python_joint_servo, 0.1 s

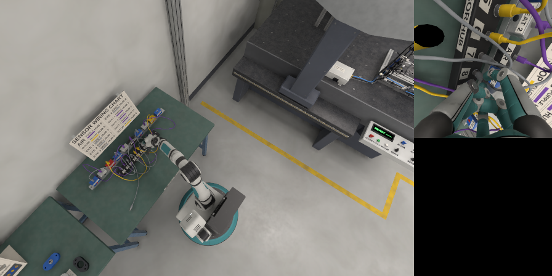R joints 13 17 110 57 18 -32, 712 -85 915, 70 10 -71, 63 -54 55, 24, tips 0 23 109, 14 -4 146, -16 -18 82, -8 11 146, -23 -7 146. Torso joints 511. Base. Camera -33 178 2529, 21 -33 -92, -80 -59 3
arm.servo_j([0.229, 0.296, 1.917, 0.990, 0.313, -0.558])
arm.gripper.move(0.024)
arm.move_thumb(0.000, 0.023, 0.109)
arm.move_index(0.014, -0.004, 0.146)
arm.move_middle(-0.016, -0.018, 0.082)
arm.move_ring(-0.008, 0.011, 0.146)
arm.move_little(-0.023, -0.007, 0.146)
torso.move(0.511)
base.move(0.000, 0.000, 0.000)

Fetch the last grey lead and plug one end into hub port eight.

arm.servo_j([0.233, 0.277, 1.936, 0.993, 0.316, -0.564])
arm.gripper.move(0.026)
arm.move_thumb(0.000, 0.028, 0.100)
arm.move_index(0.014, -0.004, 0.147)
arm.move_middle(-0.013, -0.017, 0.093)
arm.move_ring(-0.008, 0.012, 0.146)
